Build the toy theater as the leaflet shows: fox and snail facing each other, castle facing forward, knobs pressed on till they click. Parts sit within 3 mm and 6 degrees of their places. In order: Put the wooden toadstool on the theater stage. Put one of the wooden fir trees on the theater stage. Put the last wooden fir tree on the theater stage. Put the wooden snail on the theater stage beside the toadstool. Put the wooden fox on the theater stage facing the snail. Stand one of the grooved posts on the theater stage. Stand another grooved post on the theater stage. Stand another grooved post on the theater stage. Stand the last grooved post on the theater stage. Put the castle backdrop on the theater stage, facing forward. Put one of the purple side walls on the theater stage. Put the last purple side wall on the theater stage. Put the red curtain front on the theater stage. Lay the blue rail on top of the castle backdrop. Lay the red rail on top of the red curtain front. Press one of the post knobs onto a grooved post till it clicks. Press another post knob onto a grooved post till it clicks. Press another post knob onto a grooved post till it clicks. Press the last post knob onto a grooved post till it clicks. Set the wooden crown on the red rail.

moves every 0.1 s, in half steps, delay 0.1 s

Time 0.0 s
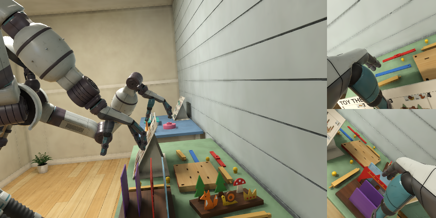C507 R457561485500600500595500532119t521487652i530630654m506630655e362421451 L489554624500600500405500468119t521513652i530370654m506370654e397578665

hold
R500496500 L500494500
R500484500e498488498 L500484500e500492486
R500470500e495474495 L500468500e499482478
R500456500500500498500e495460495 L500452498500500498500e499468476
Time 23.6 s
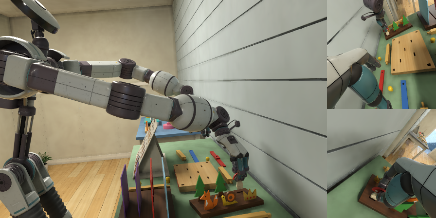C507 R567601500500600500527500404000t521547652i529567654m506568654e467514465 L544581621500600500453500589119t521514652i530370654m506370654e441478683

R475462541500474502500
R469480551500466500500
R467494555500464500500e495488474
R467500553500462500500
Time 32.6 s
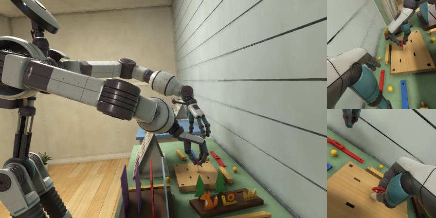C507 R533603558509600500600491504000t522547652i529567654m506567654e464514453 L544581621500600500453500589119t521514652i530370654m506370654e441478684

R498502500
hold
hold
hold
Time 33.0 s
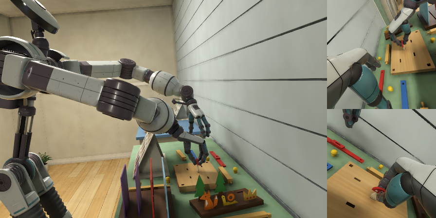C507 R533603558509600500600491504000t522547652i529567654m506567654e463514453 L544581621500600500453500589119t521514652i530370654m506370654e441478684

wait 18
R498502500
hold
R498502498
R498502500
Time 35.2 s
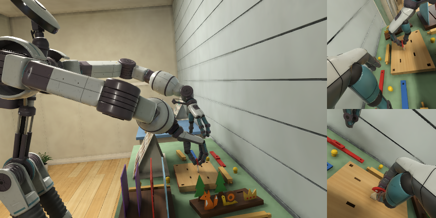C507 R533603558509600500600491504000t522547652i529567654m506567654e463514453 L544581621500600500453500589119t521514652i530370654m506370654e441478684

R498502500
R498502500
hold
R498502500
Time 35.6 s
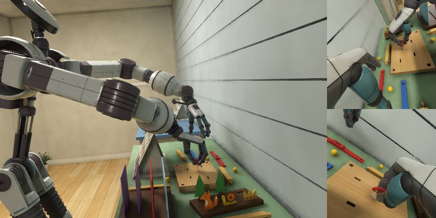C507 R532603558509600500600491504000t522547652i529567654m506567654e463514453 L544581621500600500453500589119t521514652i530370654m506370654e441478684

hold
R498502500
hold
hold
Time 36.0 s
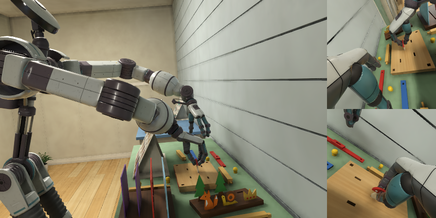C507 R532604558509600500600491504000t522547652i529567654m506567654e463514452 L544581621500600500453500589119t521514652i530370654m506370654e441478684

R500500500
R500502500
hold
R502502500 L500500500
R502502500
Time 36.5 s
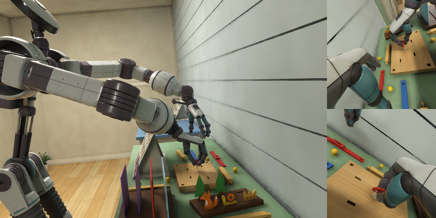C507 R532604558509600500600491504000t522547652i529567654m506567654e463514452 L544581621500600500453500589119t521514652i530370654m506370654e441478684

R502504500
hold
R502502500
R502502500
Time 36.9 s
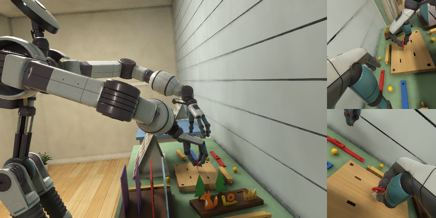C507 R532604558509600500600491504000t522547652i529567654m506567654e463515453 L544581621500600500453500589119t521514652i530370654m506370654e441478684

hold
R500502500
R500502500
R500504500
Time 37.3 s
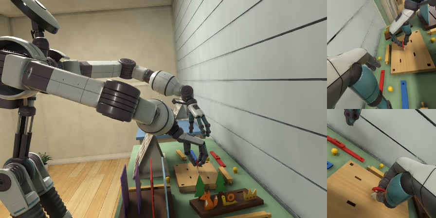C507 R532605558509600500600491504000t522547652i529567654m506567654e463515453 L544581621500600500453500589119t521514652i530370654m506370654e441478684

hold
R500502500
R500502500
hold
hold
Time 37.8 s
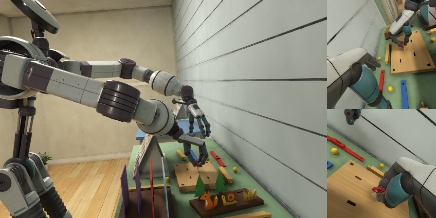C507 R532605558509600500600491504000t522547652i529567654m506567654e463515453 L544581621500600500453500589119t521514652i530370654m506370654e441478684

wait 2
R502502500
R502504498
R502504498
R502504498
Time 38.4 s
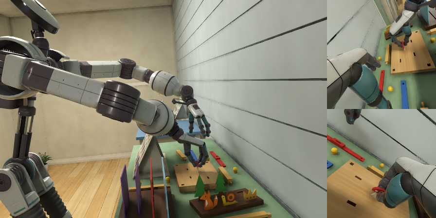C507 R533606558509600500600491504000t522547652i529567654m506567654e463516453 L544581621500600500453500589119t521514652i530370654m506370654e441478684

R502504500
R500506500
R500506500
R500500500
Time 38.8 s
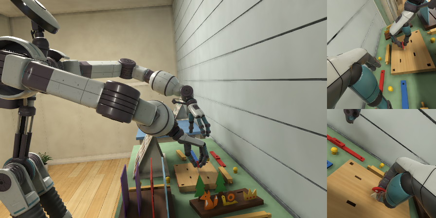C507 R533606557509600500600491504000t522547652i529567654m506567654e463516453 L544581621500600500453500589119t521514652i530370654m506370654e441478684

hold
hold
hold
hold
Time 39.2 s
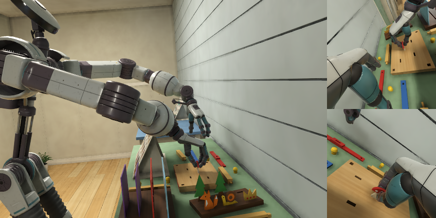C507 R533606557508600500600492504000t522547652i529567654m506567654e463516453 L544581621500600500453500589119t521514652i530370654m506370654e441478684

hold
Rt503518494i500487495m500494498
Rt501508498i500494498m500497499
Rt500499500i499500500m500500499
Ri499501500m500501500
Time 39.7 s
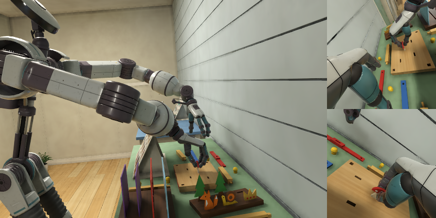C507 R533606557509600500600491504001t522546653i530567654m506568654e463516453 L544581621500600500453500589119t521514652i530370654m506370654e441478684

Ri500501500
Rt500500499m500501500
Rt500499500i500502500m500502500
Rt500494500i500507500m500507500
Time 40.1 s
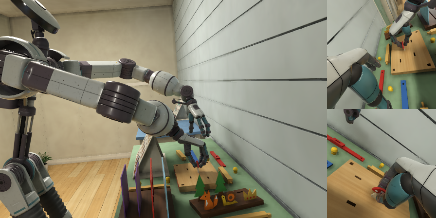C507 R533606557509600500600491504005t522544653i529569655m506569654e463516453 L544581621500600500453500589119t521514652i530370654m506370654e441478684

Rt500489500i500511499m500510500
Rt500489500i501512500m500512500
Rt500494500
Rt500498501
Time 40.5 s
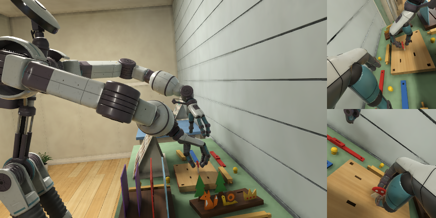C507 R533606557509600500600491504024t521535653i529579654m506579654e463516453 L544581621500600500453500589119t521514652i530370654m506370654e441478684

hold
hold
hold
R500492500
R500482500
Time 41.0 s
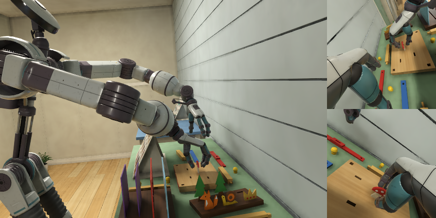C507 R533606557509600500600491504030t521533653i530583654m506583654e463516453 L544581621500600500453500589119t521514652i530370654m506370654e441478684

R500466500
R500456500
R500440498e506466488
R500428492500504502500
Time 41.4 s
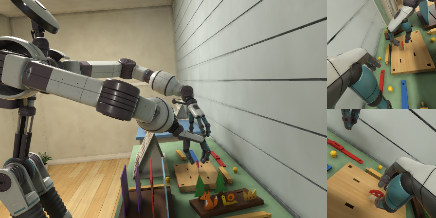C507 R533600557509600500600491504030t521533654i530583654m506583654e463513452 L544581621500600500453500589119t521514652i530370654m506370654e441478684

R507428474500514502500
R513446452500524504500e497472476
R518466432500532504500
R522476423500536504500e491484472
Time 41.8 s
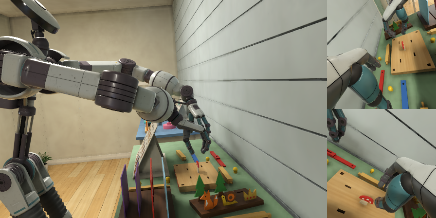C507 R534587552508600500600492496030t521533654i530583654m506583654e463507448 L544581621500600500453500589119t521514652i530370654m506370654e441478684

R522486421500538504500
R522486423500536504500
R522486425500536504500e491492480
R522486423500536502500
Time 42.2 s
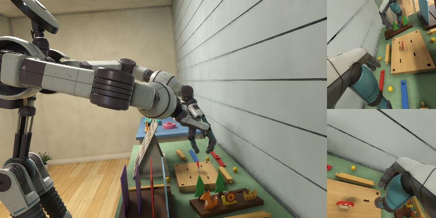C507 R538583537505600500596495471030t521533654i530583654m506583654e461505442 L544581621500600500453500589119t521514652i530370654m506370654e441478684

R522484425500538502500
R520486425500538504500e494494486
R522486425500536504500
R524488425500536504500
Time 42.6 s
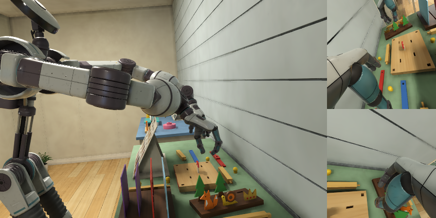C507 R542580522503600500585497447030t521533654i530583654m506583654e459504438 L544581621500600500453500589119t521514652i530370654m506370654e441478684

R520492433500536504500e498496494
R518496438500536502500
R515500448498536500500
R509506456498536500500
